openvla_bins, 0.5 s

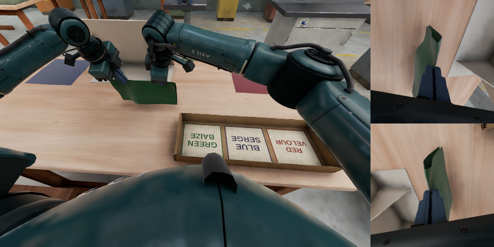R -86 -154 514, -14 25 96, -7 96 -26, 2. L -231 -163 520, 17 28 95, 8 -96 27, 2. Base. Head 10 52. Camera 443, 0 -62 -79

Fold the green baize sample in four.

129 122 133 157 130 127 9 129 123 133 157 130 127 9 128 128 128 128 128
